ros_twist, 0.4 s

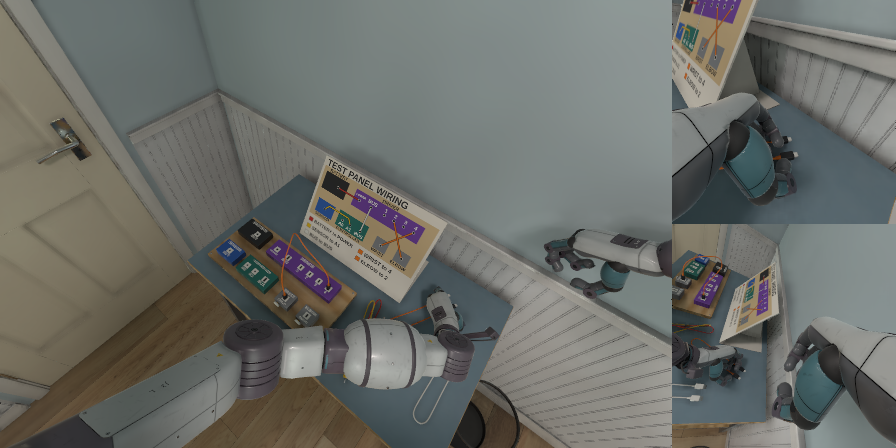R 624 -560 343, 1 0 -100, 77 64 1, 10, tips 24 37 133, 26 80 135, 9 54 93. L 657 -431 20, 37 -49 -79, -82 -57 -3, 10, tips 24 -37 133, 26 -80 135, 9 -55 93. Base. Camera 233 -125 910, 60 9 -80, 18 -98 3

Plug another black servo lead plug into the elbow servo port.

right_twist: {linear: {x: 0.000, y: 0.000, z: 0.000}, angular: {x: 0.00, y: 0.00, z: 0.00}}
right_gripper: {position: 0.010}
right_thumb: {thumb_x: 0.000, thumb_y: 0.000, thumb_z: 0.000}
right_index: {index_x: 0.000, index_y: 0.000, index_z: 0.000}
right_middle: {middle_x: 0.000, middle_y: 0.000, middle_z: 0.000}
left_twist: {linear: {x: 0.026, y: -0.006, z: -0.038}, angular: {x: 0.00, y: 0.00, z: 0.01}}
left_gripper: {position: 0.010}
left_thumb: {thumb_x: 0.000, thumb_y: 0.000, thumb_z: 0.000}
left_index: {index_x: 0.000, index_y: 0.000, index_z: 0.000}
left_middle: {middle_x: 0.000, middle_y: 0.000, middle_z: 0.000}
cmd_vel: {linear: {x: 0.000, y: 0.000}, angular: {z: 0.000}}
